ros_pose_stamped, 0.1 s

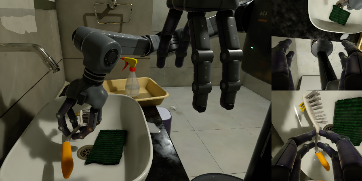R 758 71 102, 36 -4 -93, -91 23 -36, 3, tips 22 -7 175, 22 15 174, -22 9 175, -22 -14 175. L 500 260 339, 0 -7 -100, 9 -99 7, 151, tips 22 88 176, 22 -88 176, -22 -88 176, -22 88 176. Camera 634 570 446, -11 -91 -39, -99 11 3
right_pose: {position: {x: 0.7577, y: 0.0712, z: 0.1018}, orientation: {x: -0.609, y: 0.772, z: -0.127, w: 0.132}}
right_gripper: {position: 0.0026}
right_thumb: {thumb_x: 0.0223, thumb_y: -0.0069, thumb_z: 0.1751}
right_index: {index_x: 0.0221, index_y: 0.0149, index_z: 0.1744}
right_middle: {middle_x: -0.0221, middle_y: 0.0086, middle_z: 0.1749}
right_ring: {ring_x: -0.0221, ring_y: -0.0140, ring_z: 0.1752}
left_pose: {position: {x: 0.5002, y: 0.2595, z: 0.3390}, orientation: {x: 0.998, y: 0.043, z: -0.003, w: 0.034}}
left_gripper: {position: 0.1513}
left_thumb: {thumb_x: 0.0221, thumb_y: 0.0876, thumb_z: 0.1759}
left_index: {index_x: 0.0221, index_y: -0.0877, index_z: 0.1759}
left_middle: {middle_x: -0.0221, middle_y: -0.0877, middle_z: 0.1759}
left_ring: {ring_x: -0.0221, ring_y: 0.0877, ring_z: 0.1759}

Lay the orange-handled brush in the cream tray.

right_pose: {position: {x: 0.7550, y: 0.0650, z: 0.1066}, orientation: {x: -0.623, y: 0.761, z: -0.127, w: 0.130}}
right_gripper: {position: 0.0000}
right_thumb: {thumb_x: 0.0221, thumb_y: 0.0159, thumb_z: 0.1624}
right_index: {index_x: 0.0221, index_y: -0.0171, index_z: 0.1576}
right_middle: {middle_x: -0.0221, middle_y: -0.0228, middle_z: 0.1556}
right_ring: {ring_x: -0.0221, ring_y: 0.0195, ring_z: 0.1568}
left_pose: {position: {x: 0.5000, y: 0.2594, z: 0.3391}, orientation: {x: 0.999, y: 0.043, z: -0.003, w: 0.034}}
